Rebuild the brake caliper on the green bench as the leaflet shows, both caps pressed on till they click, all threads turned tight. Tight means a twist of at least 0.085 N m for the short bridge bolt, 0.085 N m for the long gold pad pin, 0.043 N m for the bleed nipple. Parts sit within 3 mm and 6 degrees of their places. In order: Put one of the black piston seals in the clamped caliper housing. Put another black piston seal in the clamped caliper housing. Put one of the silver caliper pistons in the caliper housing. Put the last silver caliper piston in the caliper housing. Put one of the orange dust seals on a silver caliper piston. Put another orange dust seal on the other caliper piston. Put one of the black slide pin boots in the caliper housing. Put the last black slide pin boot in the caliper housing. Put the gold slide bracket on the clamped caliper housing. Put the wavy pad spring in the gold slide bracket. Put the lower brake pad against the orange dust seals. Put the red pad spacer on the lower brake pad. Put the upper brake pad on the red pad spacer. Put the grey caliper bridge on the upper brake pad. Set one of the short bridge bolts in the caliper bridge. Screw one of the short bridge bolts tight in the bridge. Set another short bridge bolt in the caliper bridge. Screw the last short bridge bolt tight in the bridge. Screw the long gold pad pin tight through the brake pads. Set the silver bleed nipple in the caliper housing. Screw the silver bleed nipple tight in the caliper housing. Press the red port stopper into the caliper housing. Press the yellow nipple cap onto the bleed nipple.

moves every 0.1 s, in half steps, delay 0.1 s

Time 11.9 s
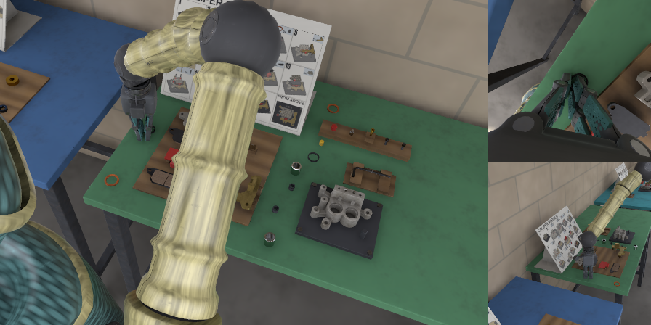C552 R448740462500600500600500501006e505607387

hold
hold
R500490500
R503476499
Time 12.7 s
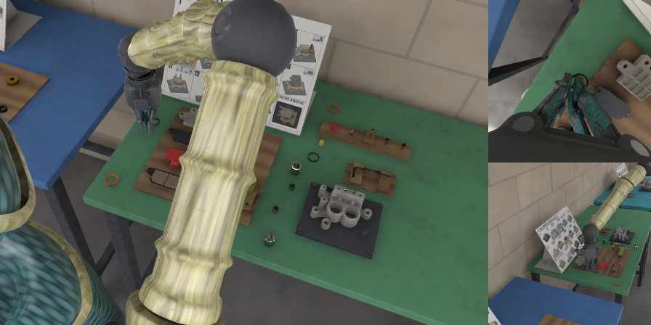C552 R456728457500600501600500505005e514600378

R612480443498468499500e599482436
R615486439498466499500e603490433
R615488439498468499500e604494429
R615486439498468499500e601498424
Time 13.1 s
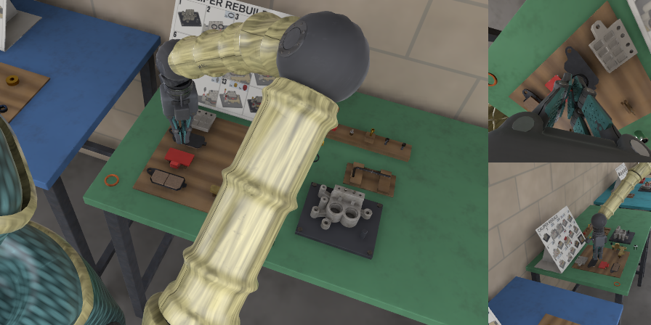C552 R478724446500600501597500526005e531597367

R615486439498468499500e598502421
R615488439498468499500e596508416
R615490439498468499500e593514411
R615488439498468499500e588518407
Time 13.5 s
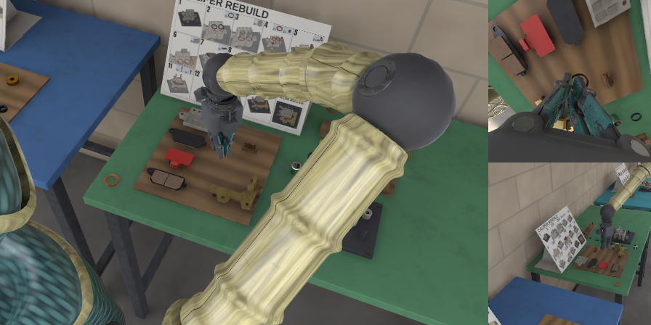C552 R506721432499600501586500551005e558598344

R615486439499468497500
R615488439499466497500
R615488439498468499500
R615488439498468499500
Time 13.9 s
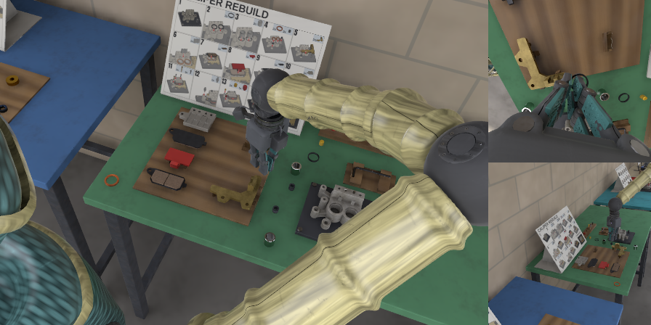C552 R531718418499600501571500570005e576604322

R617488440499468497500
R615488441499468497500
R615486441498468499500
R615488441498468499500
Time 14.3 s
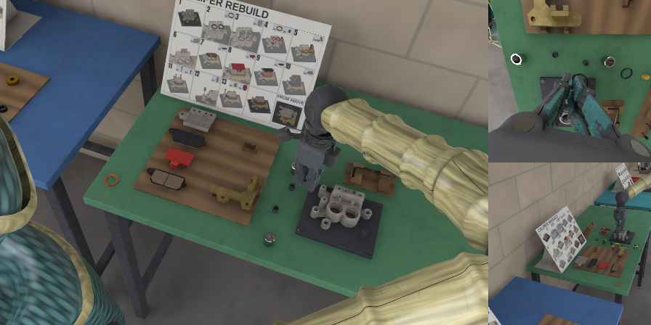C552 R555715405499600501552500585005e588613298

R612488443499470497500
R602490448499472497500
R575500460497482497500
R548508476497492497500
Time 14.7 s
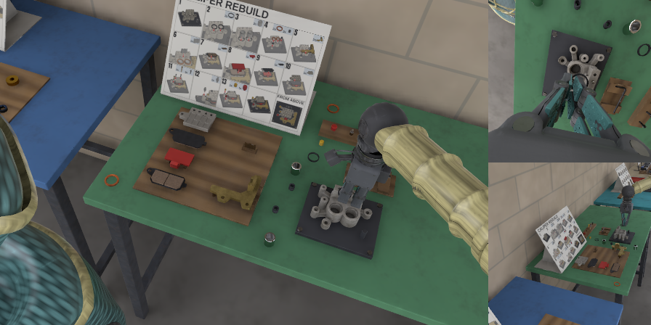C552 R576714394499600501535499594005e595623280

R522508491
hold
hold
hold
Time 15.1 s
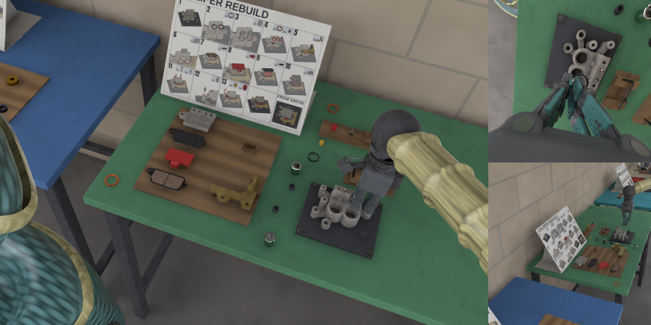C552 R579715393500600500534500594005e595624279

R501518503493498502500
R503538505487498502500
R502548507482500502500
R503544505483500501500
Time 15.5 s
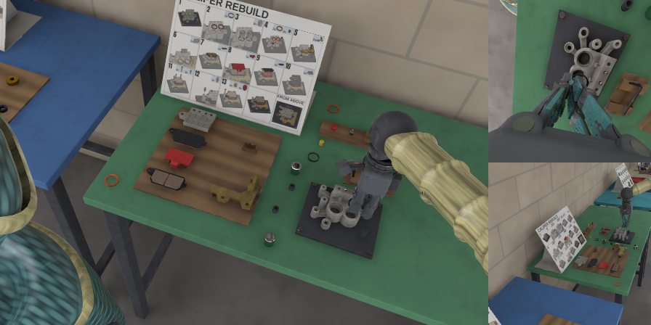C552 R580722394499600491533509594005e595624287

R501532503489500501500
R499520502
R499510502
R499504502500500500510
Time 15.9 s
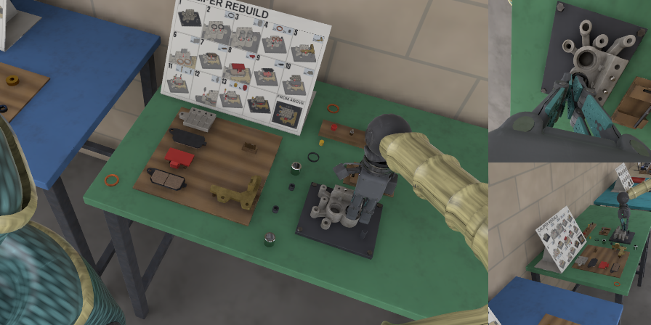C552 R580727394498599486533513593005e595624292

R499502502500500500506
R498500499
hold
R500500500503500499500
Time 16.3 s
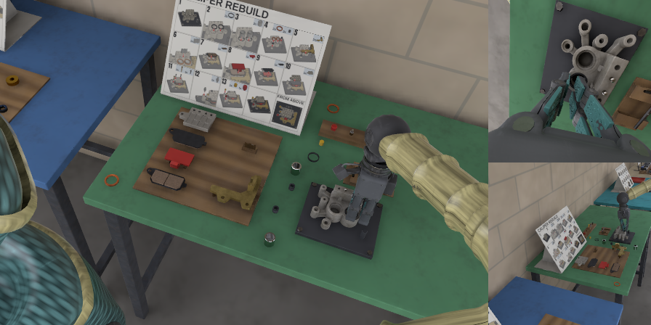C552 R580727394498599486533513593012e595624292

R502500507516500497500
R504498512527500496500
R503498505522498499500
R499502502
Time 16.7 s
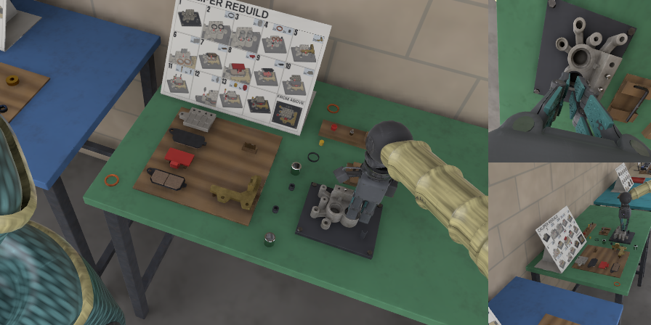C552 R581727396500600500533500594012e597627285

hold
hold
hold
hold
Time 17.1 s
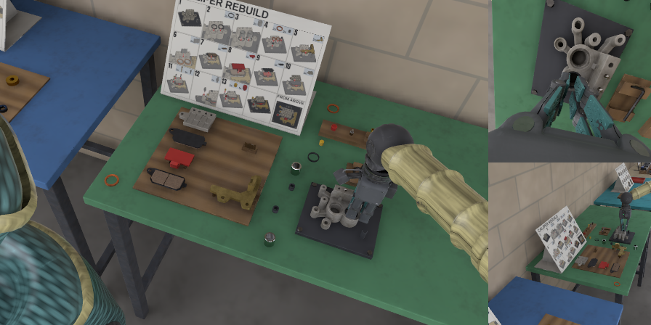C552 R581728396500600500533500594012e597627285

R500502500
hold
R498502499
hold
hold
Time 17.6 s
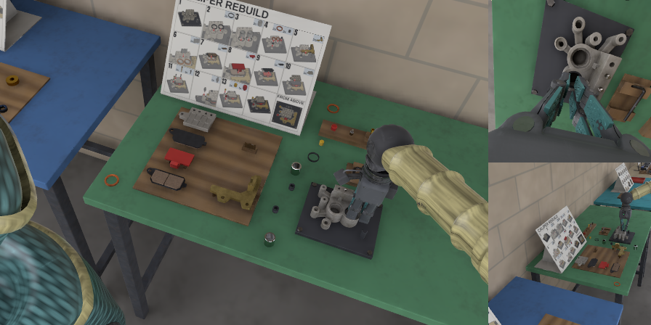C552 R581728396500600500533500594012e597627285

R498492499e496490501
R497476501
R497446509
R492430523
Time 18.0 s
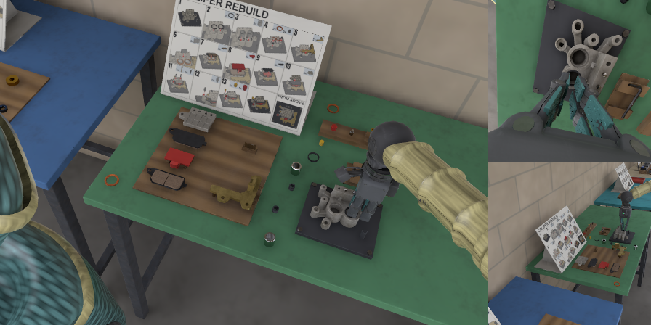C552 R581724396500600500533500594012e596626284

R480450559
R469482597
R464508619
R462520620
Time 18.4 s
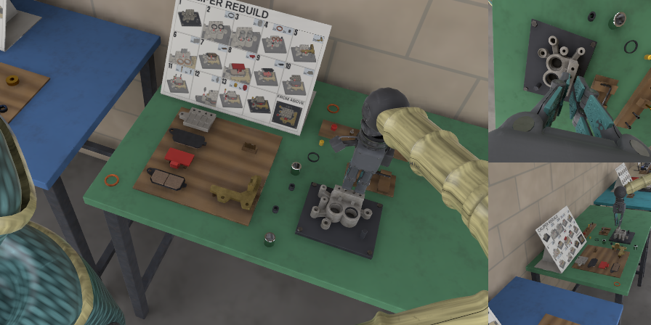C552 R575716415500600500533500594012e591619302

R461524616
R464530613
R471544592
R480558565
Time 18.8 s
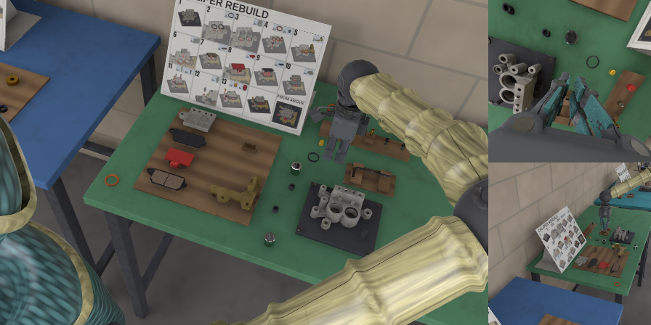C552 R569722436500600499533501594012e586620323

R489558532
R497548509
R500528500
hold
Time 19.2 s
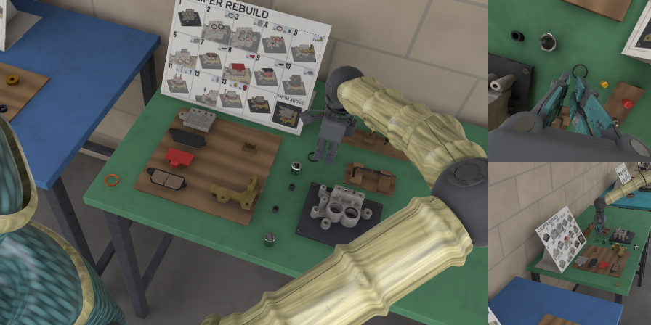C552 R567733442500600500533500594012e584626334

hold
hold
R489510503
R480520508
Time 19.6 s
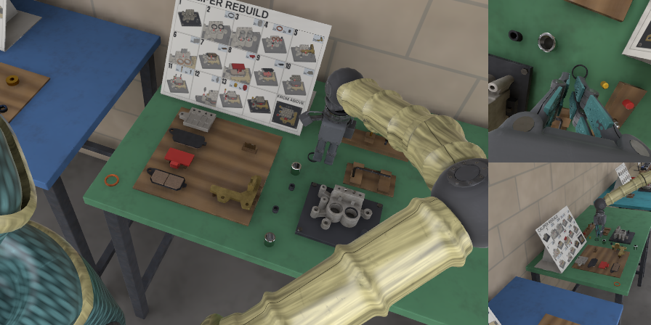C552 R566734442500600500533500594012e584626335

R483524507
R493520502
R498516499
R500512500
